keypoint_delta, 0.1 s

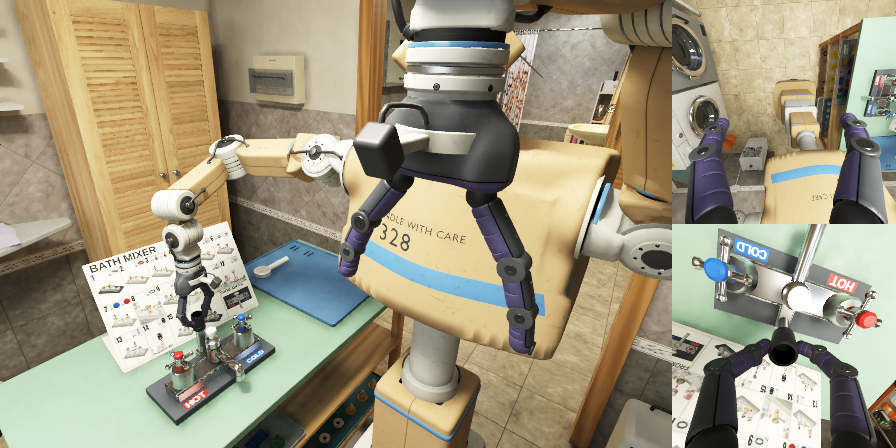R -345 604 764, 0 100 0, -40 0 -91, 25, tips 0 -22 145, 0 20 145. L 71 167 245, -1 100 -1, -77 0 63, 126, tips 0 75 146, 0 -74 147. Base. Camera 759, 0 40 91, 100 -1 0

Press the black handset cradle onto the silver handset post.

R499501500502500504499499495t500497500i500503500 L500500500 B500500500
